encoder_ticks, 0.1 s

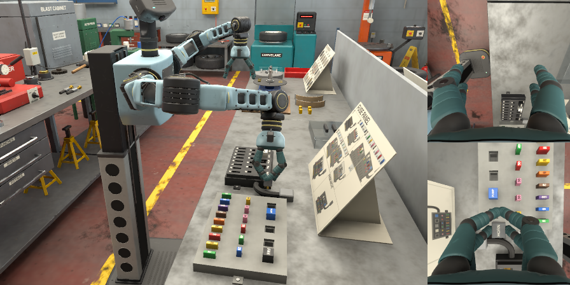R joints 111 55 -119 100 -97 96 48, 478 -367 979, -4 -43 -90, -99 10 0, 0, tips 19 -3 130, 19 6 132, -19 17 131, -19 -17 131. L joints 125 74 -98 116 -70 108 39, 381 309 1128, 0 0 -100, 99 -11 -1, 112, tips 19 66 131, 19 -66 131, -19 -66 131, -19 66 131. Torso joints 705. Base. Camera 396 -1248 1473, -8 91 -40, 100 8 -1
3308,2671,698,3182,940,3138,2593,0,19,-3,130,19,6,132,-19,17,131,-19,-17,131,3465,2889,927,3373,1251,3276,2488,112,19,66,131,19,-66,131,-19,-66,131,-19,66,131,705,0,0,2048

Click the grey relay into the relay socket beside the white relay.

3284,2562,729,3180,994,3151,2694,0,19,23,111,19,-35,97,-19,-23,103,-19,23,103,3466,2889,928,3372,1252,3276,2488,112,19,66,131,19,-66,131,-19,-66,131,-19,66,131,704,0,0,2048
